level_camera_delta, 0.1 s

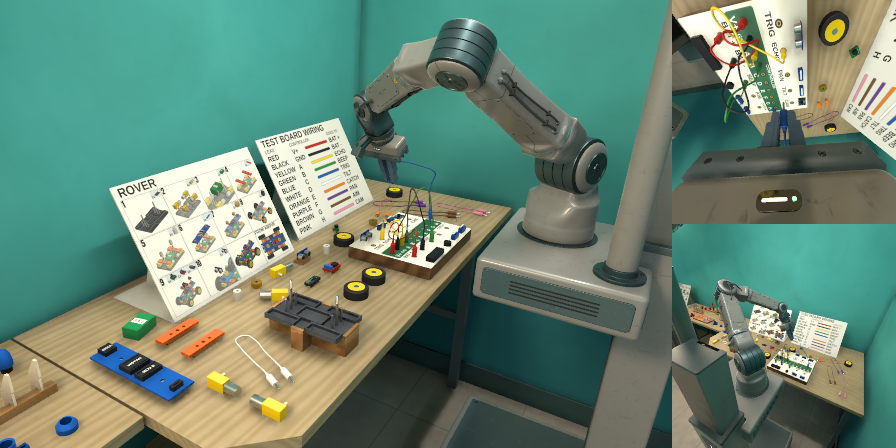R 149 398 1309, 28 89 36, -80 1 60, 10. Base. Camera 609, 1 38 93, 100 -2 0

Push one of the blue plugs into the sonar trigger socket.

R478533471515500489490 B500500500
